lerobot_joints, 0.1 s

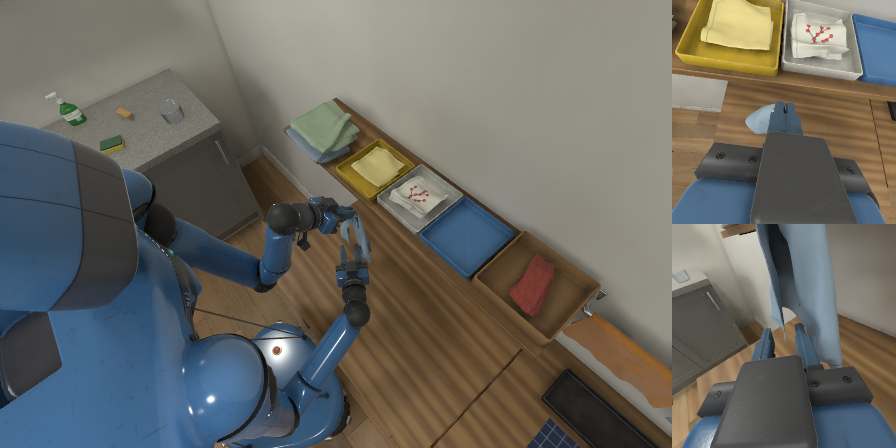R joints -11 -10 119 59 -54 -56, 485 19 205, 55 81 -19, 83 -56 1, 32. L joints -34 22 141 -25 -112 10, 506 34 377, 79 -6 -61, -7 -100 1, 4. Torso joints 658. Base. Camera 205 -392 1138, 28 47 -84, 78 -62 -9
{"right_j1.pos": -10.9, "right_j2.pos": -9.8, "right_j3.pos": 119.0, "right_j4.pos": 59.5, "right_j5.pos": -53.5, "right_j6.pos": -56.3, "right_grip.pos": 34, "left_j1.pos": -34.1, "left_j2.pos": 22.3, "left_j3.pos": 140.5, "left_j4.pos": -25.2, "left_j5.pos": -112.1, "left_j6.pos": 10.0, "left_grip.pos": 4, "t1.pos": 658.3, "forward.pos": 0.0, "left.pos": 0.0, "turn_left.pos": 0.0}

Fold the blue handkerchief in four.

{"right_j1.pos": -12.1, "right_j2.pos": -8.9, "right_j3.pos": 117.6, "right_j4.pos": 59.0, "right_j5.pos": -52.2, "right_j6.pos": -56.2, "right_grip.pos": 27, "left_j1.pos": -34.1, "left_j2.pos": 22.3, "left_j3.pos": 140.5, "left_j4.pos": -25.3, "left_j5.pos": -112.1, "left_j6.pos": 10.0, "left_grip.pos": 1, "t1.pos": 658.3, "forward.pos": 0.0, "left.pos": -0.1, "turn_left.pos": 0.0}
